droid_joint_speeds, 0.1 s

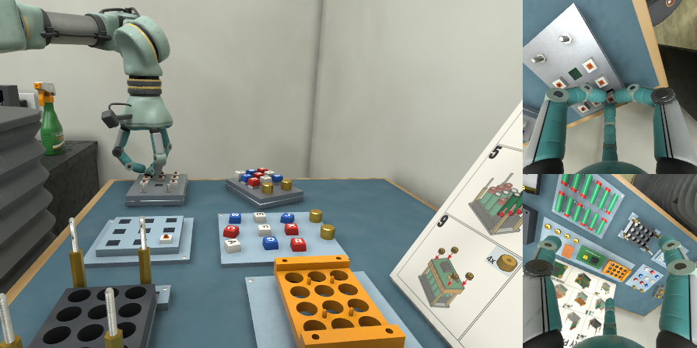R joints 121 53 -90 105 -119 140 92, 419 -292 1076, 0 0 -100, 0 100 0, 142, tips 0 -82 147, 71 41 147, -71 41 147. L joints 97 57 -104 138 -123 98 -130, 341 242 828, 0 0 -100, -100 0 0, 13, tips 0 14 132, 13 -7 132, -13 -8 133. Torso joints 259. Camera 456 -429 1025, 15 95 -28, 99 -15 4

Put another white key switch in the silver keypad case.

[0.00, 0.00, 0.00, 0.00, 0.00, 0.00, 0.00, 0.00, 0.000, 0.000, 0.000, 0.000, 0.000, 0.000, 0.000, 0.000, 0.000, -0.09, -0.01, -0.04, -0.01, -0.09, -0.06, 0.04, 1.00, 0.000, 0.000, 0.000, 0.000, 0.000, 0.000, 0.000, 0.000, 0.000, 0.000]
